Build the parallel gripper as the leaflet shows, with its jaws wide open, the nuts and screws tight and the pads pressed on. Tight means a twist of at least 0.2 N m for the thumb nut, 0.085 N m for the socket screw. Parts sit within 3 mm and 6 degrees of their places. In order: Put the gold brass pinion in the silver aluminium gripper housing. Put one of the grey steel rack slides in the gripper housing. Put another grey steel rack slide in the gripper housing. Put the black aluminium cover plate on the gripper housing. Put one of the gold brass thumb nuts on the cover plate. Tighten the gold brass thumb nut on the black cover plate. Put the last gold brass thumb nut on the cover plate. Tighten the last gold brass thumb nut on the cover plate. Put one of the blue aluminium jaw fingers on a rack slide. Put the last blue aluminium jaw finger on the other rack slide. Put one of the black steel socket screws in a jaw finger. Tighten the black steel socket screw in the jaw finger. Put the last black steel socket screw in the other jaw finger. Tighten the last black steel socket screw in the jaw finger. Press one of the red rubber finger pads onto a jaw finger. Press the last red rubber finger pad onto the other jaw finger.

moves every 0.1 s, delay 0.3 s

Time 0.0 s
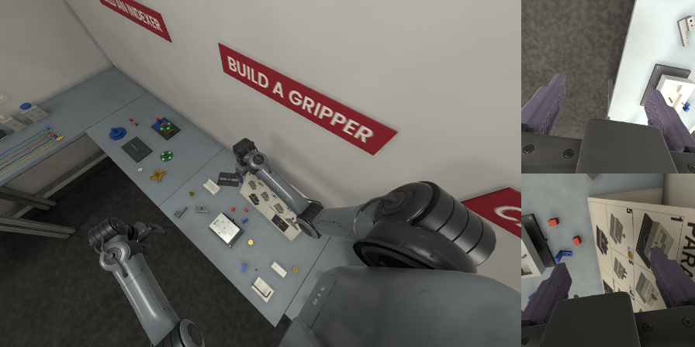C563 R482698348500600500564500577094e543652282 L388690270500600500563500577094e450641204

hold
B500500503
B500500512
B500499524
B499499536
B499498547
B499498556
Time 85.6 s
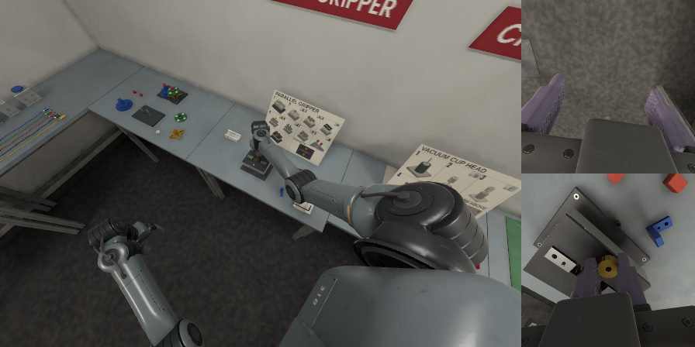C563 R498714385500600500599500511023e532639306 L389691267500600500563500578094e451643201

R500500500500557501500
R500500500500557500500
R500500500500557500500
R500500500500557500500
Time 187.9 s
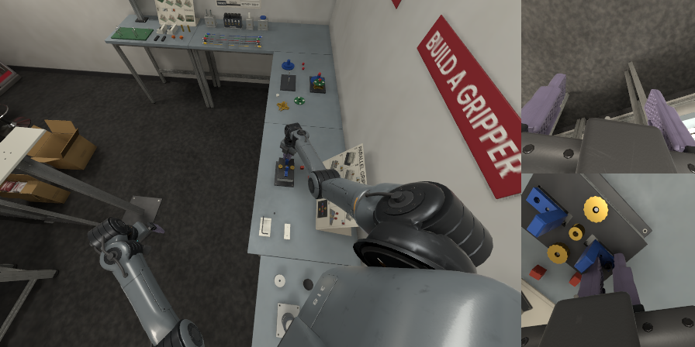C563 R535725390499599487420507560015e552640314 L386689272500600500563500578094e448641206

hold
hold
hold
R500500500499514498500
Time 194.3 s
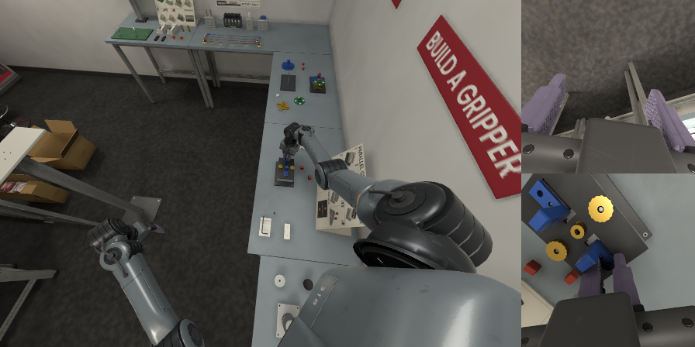C563 R535725390499599487419507558009e557636321 L386689272500600500563500578094e448641206

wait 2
R500500500500514498500
R500500500500530496500
R500500500500543495500
R500500500499551494500
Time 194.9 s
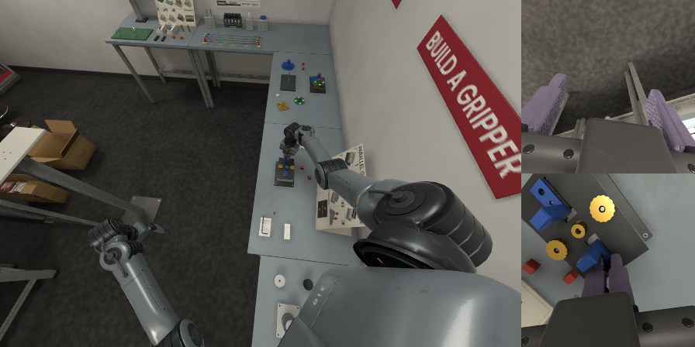C563 R535725390499599487421507560008e557636320 L386689272500600500563500578094e448641206

R500500500499555493500
R500500500499555492500
R500501500499555492500
R500501500498555492500
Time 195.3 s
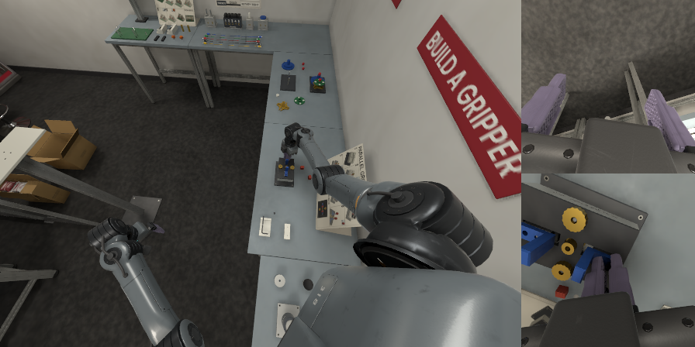C563 R535725391498599487478512597008e553640315 L386689272500600500563500578094e448641206

R500500500498555493500
R499500499499555493500
R499500499499555492500
R499500500499555492500e485492507
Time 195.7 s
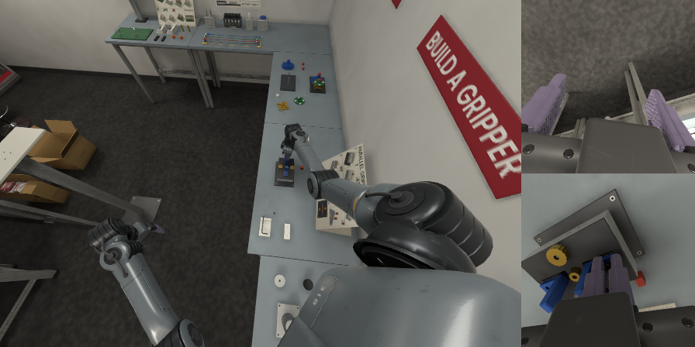C563 R535725391499599487560511579008e549640313 L386689272500600500563500578094e448641206

R499500501499555493500
R499500500499555493500
R500500500499555493500
R500501500499555493500
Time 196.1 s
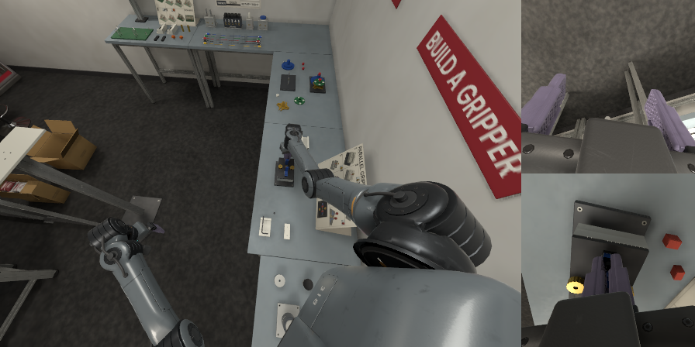C563 R535725390498599487600501496008e543638316 L386689272500600500563500578094e448641206

R500501500499556492500
R499501500499555492500
R499501500499555492500
R499501500499555493500
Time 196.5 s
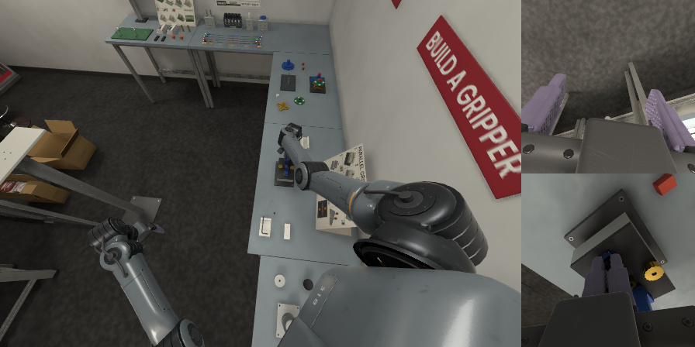C563 R535725390498599487562491422008e538632321 L386689272500600500563500578094e448641206

R499501500499555493500
R499501500499555493500
R499501500499555493500
R499501500499553493500
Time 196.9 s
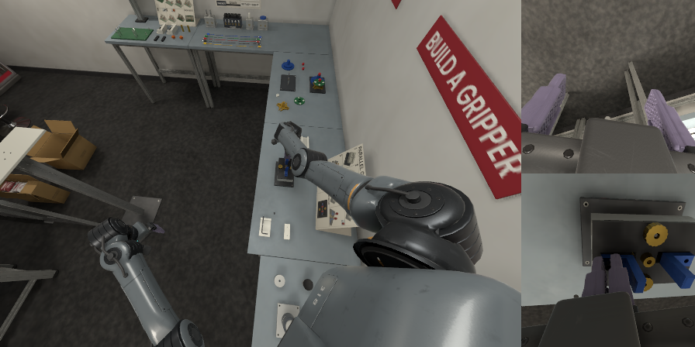C563 R535725390498599487492487401008e536625328 L386689272500600500563500578094e448641206

R499501500499546494500
R499501500500536496510
R499501500500520498507
hold
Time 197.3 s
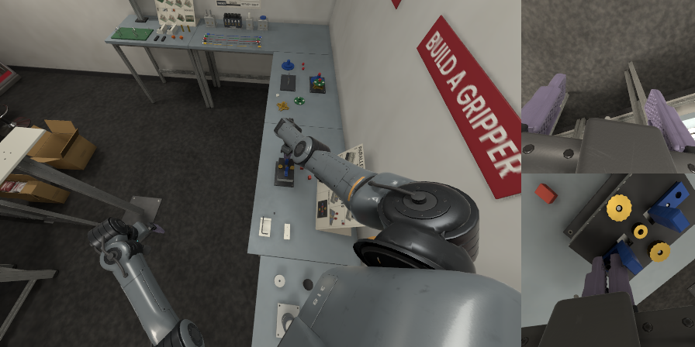C563 R535725390499599487417492445008e538619333 L386689272500600500563500578094e448641206

hold
hold
hold
R501499501500497501500
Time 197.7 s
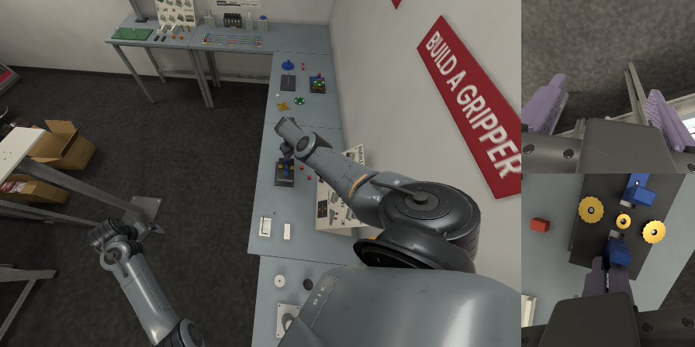C563 R535725390499599487408494461014e538619333 L386689272500600500563500578094e448641206

R501497502501486502500
R501495504501472503500
R500497502500458505500
R500499501500448507500
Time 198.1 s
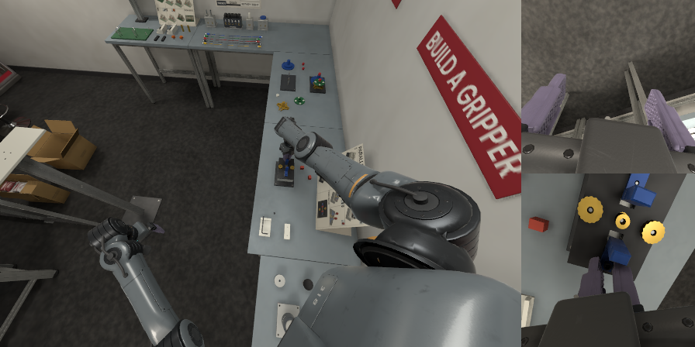C563 R535725391498599487410493456015e538619333 L386689272500600500563500578094e448641206

R500500499501445508500e495514488
R500500500501445508500
R500500500501444507500
R500500501501444507500
